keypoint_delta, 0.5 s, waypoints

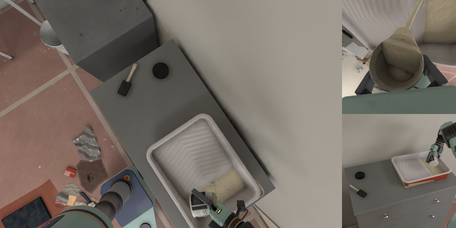R 94 592 -254, -57 80 22, 37 48 -79, 70. Camera 719, 0 100 8, 100 0 0

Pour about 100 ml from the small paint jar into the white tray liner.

R508503503491491487476484501
